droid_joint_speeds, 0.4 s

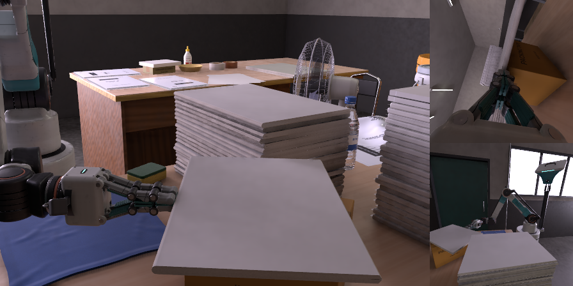R joints 102 48 154 90 67 0, 117 -710 1066, 82 -58 0, 0 0 -100, 0. Torso joints 125. Camera -155 -1289 1362, 51 81 -30, 85 -53 1

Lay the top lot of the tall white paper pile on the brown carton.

[-0.03, 0.00, -0.01, 0.00, -0.03, 0.00, 1.00, 0.000]
